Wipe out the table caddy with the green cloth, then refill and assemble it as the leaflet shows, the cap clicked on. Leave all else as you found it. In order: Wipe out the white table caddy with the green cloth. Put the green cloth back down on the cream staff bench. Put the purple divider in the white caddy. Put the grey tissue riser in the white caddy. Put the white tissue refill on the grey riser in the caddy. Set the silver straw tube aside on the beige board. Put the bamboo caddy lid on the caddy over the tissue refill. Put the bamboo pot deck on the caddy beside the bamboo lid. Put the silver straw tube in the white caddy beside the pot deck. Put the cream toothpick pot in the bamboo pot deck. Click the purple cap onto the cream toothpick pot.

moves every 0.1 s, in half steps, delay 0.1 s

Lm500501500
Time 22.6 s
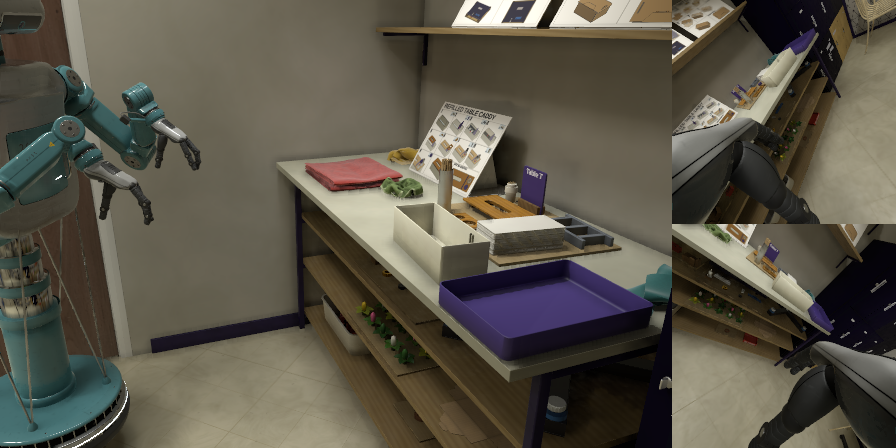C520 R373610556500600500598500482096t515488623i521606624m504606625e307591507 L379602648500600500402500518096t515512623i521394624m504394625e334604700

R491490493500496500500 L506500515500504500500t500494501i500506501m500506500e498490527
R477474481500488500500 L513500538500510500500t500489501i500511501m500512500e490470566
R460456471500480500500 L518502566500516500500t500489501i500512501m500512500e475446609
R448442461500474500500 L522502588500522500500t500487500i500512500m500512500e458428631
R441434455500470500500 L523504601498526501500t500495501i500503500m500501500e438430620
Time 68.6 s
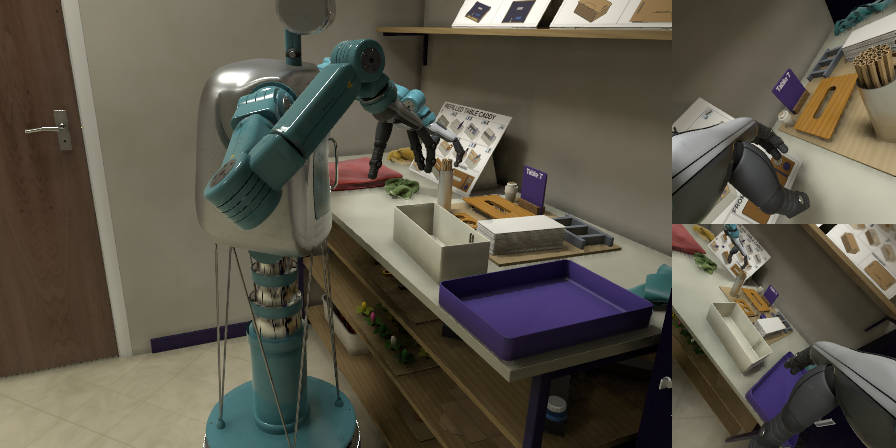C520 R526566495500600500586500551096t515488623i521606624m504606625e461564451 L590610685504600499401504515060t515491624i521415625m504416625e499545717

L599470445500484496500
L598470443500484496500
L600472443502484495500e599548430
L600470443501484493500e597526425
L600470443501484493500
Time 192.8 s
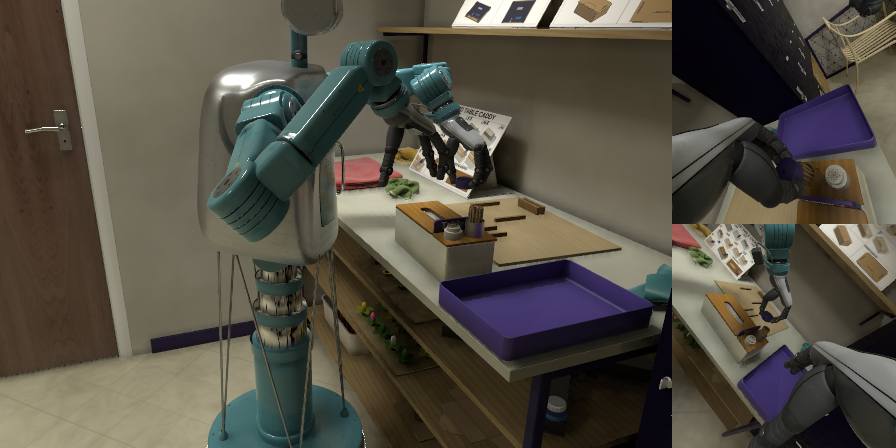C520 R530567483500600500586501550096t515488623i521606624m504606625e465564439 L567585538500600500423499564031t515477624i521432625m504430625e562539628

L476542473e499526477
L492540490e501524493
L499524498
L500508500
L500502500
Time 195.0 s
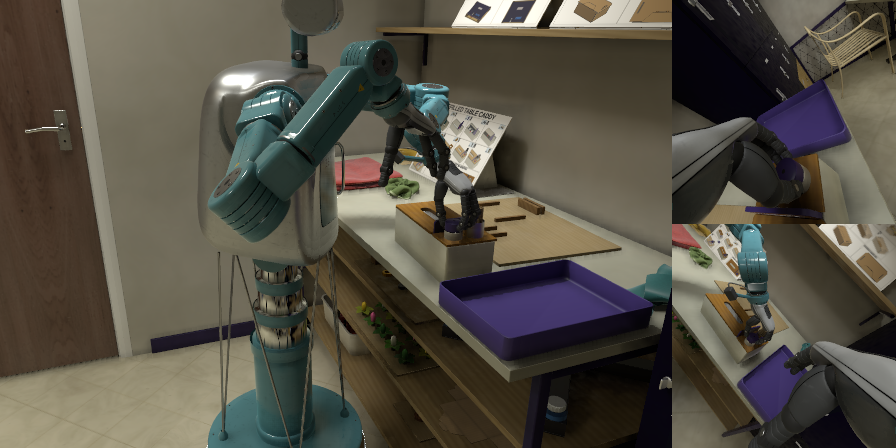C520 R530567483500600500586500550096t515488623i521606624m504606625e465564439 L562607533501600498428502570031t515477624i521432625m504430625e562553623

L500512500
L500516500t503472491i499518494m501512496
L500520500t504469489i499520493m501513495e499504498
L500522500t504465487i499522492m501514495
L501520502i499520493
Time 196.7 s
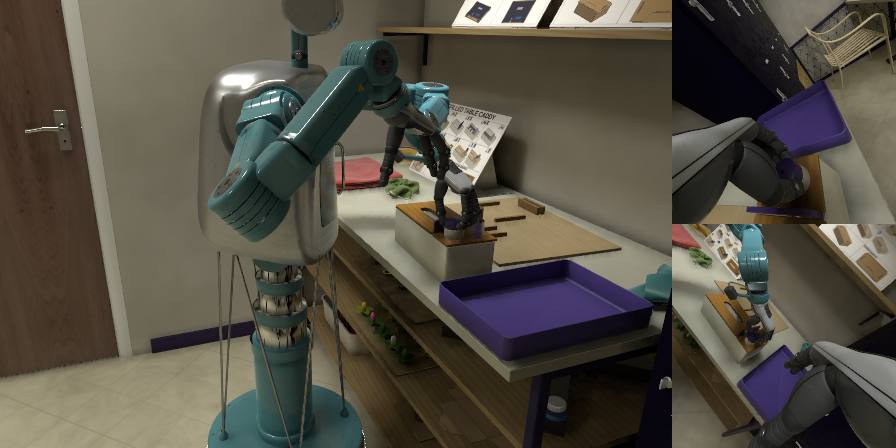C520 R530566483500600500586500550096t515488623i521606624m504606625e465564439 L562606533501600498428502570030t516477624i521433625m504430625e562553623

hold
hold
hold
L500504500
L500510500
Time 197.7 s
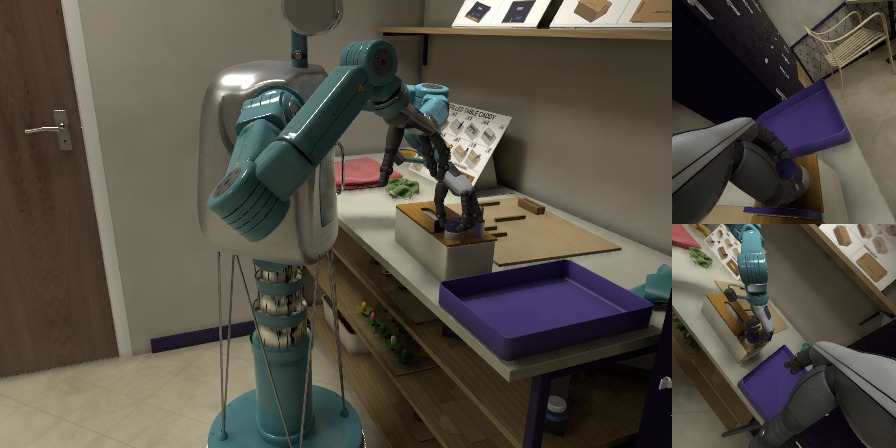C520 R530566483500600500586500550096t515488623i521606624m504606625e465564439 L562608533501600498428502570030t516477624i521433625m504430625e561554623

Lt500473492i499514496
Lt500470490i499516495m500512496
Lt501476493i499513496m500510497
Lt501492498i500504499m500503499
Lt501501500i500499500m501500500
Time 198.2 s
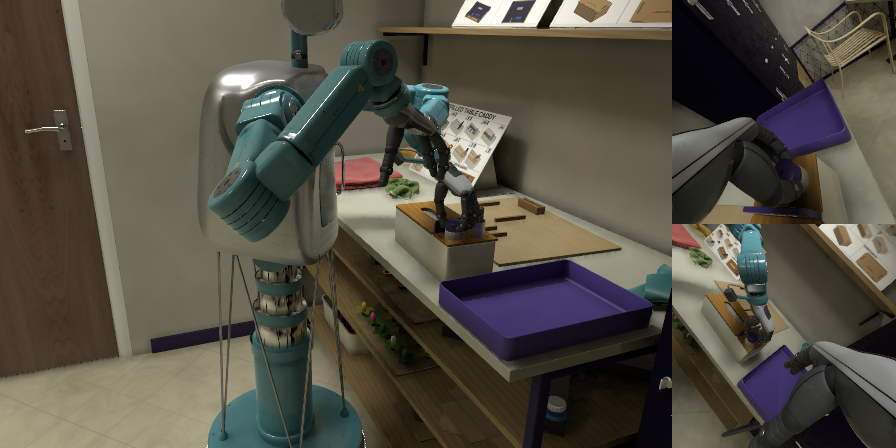C520 R530567483500600500586500550096t515488623i521606624m504606625e465564439 L562608533501600498428502570031t515478624i521434625m504430625e562554623

Lt501501500i500498500m501499500
Lt501502500i500498500m500498500
Lt500502500i500497500m500498500
Lt500505500i500493500m500494500
Lt500506500i500491500m500493500
Lt500504500m500496500
hold
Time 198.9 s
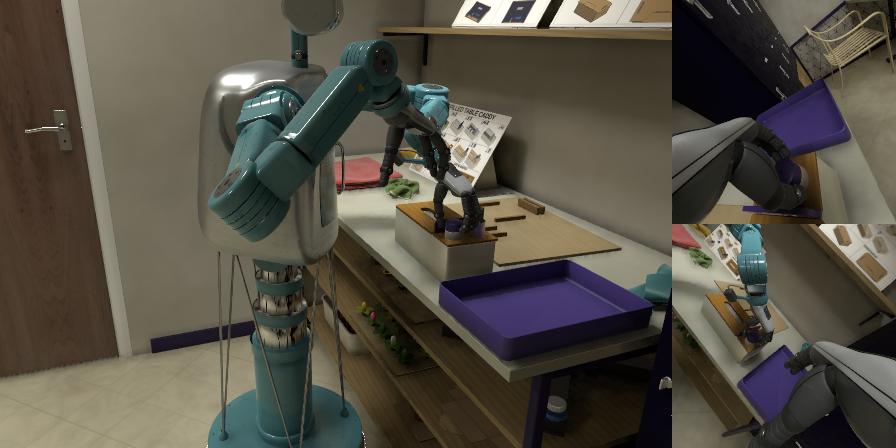C520 R530567483500600500586500550096t515488623i521606624m504606625e465564439 L562608533501600498428502570046t516484624i521424625m504422625e562554623

L500496500t499500500
L500476500
L498452501
L489428504e502452499
L472418511e501446502
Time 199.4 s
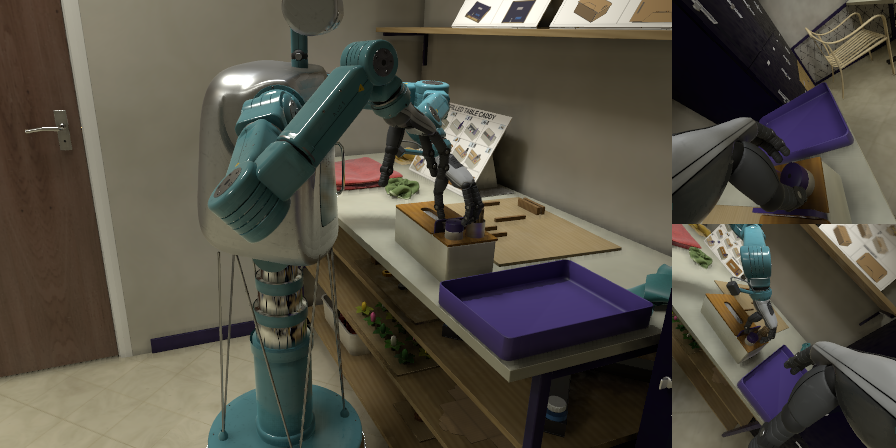C520 R530567483500600500586500550096t515488623i521606624m504606625e465564439 L562602533501600498428502570047t515485624i522422625m504422625e562551623

L450428520e499454503
L433448527e499468503
L437466525e498474501
L452476519
L472488511
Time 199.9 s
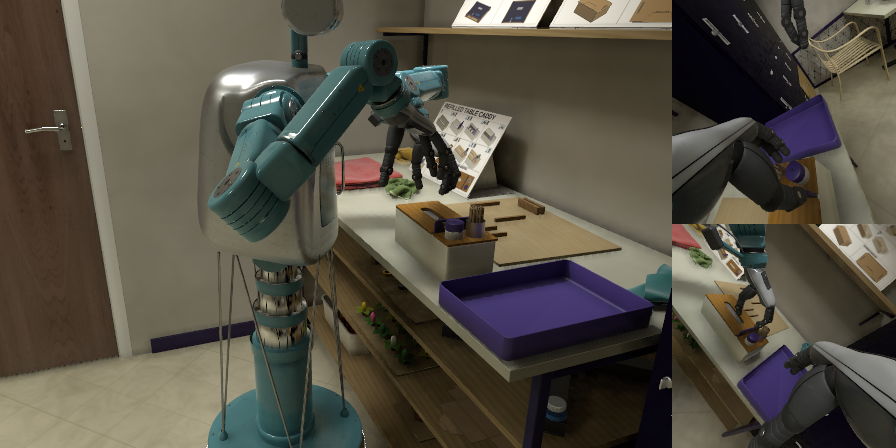C520 R530566483500600500586500550096t515488623i521606624m504606625e465564439 L549587539501600498428503570047t515485624i522422625m504422625e562541624

L489496504
hold
hold
L498500501
hold
L500500500
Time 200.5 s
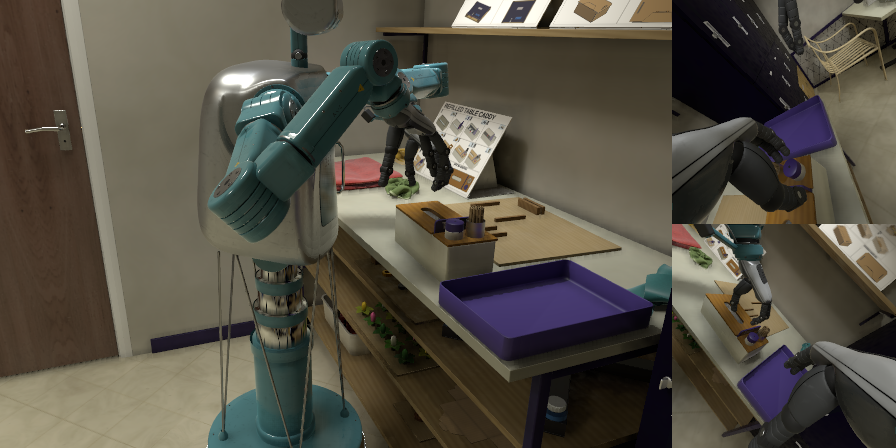C520 R530567483500600500586500550096t515488623i521606624m504606625e465564439 L546586540501600498428502570047t515485624i522422625m504422625e562539624

hold
hold
hold
hold
hold
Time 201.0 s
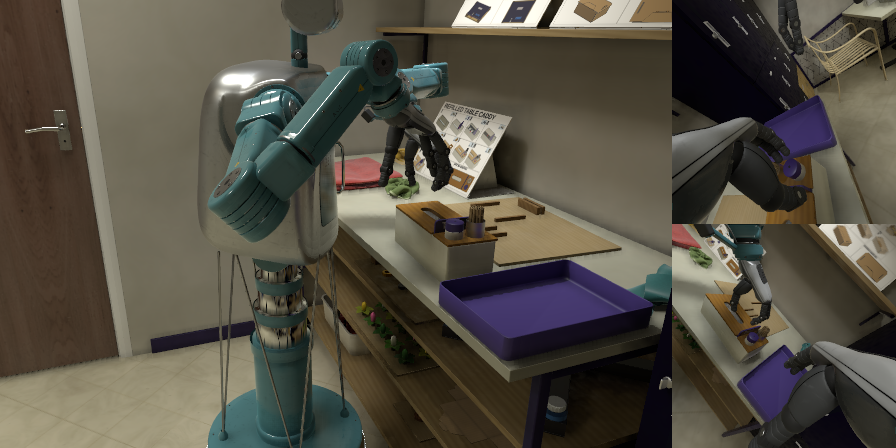C520 R530567483500600500586500550096t515488623i521606624m504606625e465564439 L546586540501600498428502570047t515485624i522422625m504422625e561539624

hold
hold
hold
hold
hold
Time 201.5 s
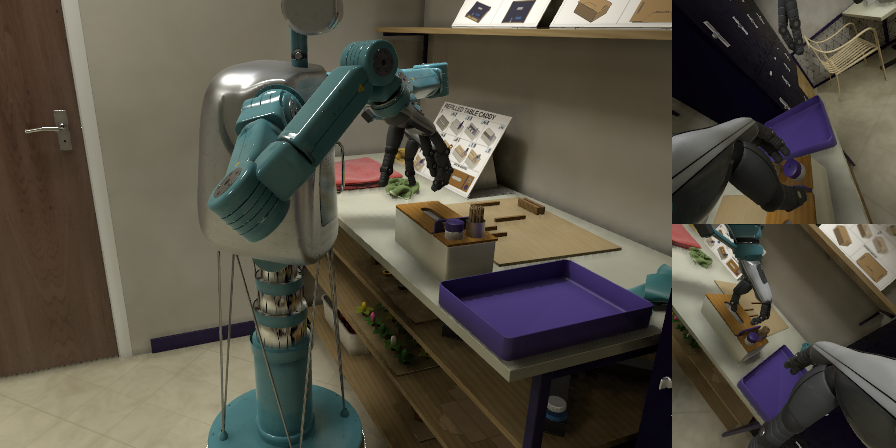C520 R530567483500600500586500550096t515488623i521606624m504606625e465564439 L546586540501600498428502570047t515485624i522422625m504422625e561539624

done
